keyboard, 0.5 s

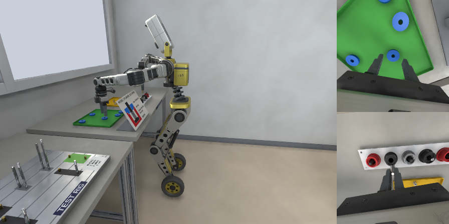R -233 342 1562, -1 100 0, 1 0 -100, 9. L -425 399 1080, 0 100 0, 60 0 -80, 52. Base. Camera 449, 0 34 94, 100 0 0

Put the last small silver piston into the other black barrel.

R> d10 f8 w4 e1 x3
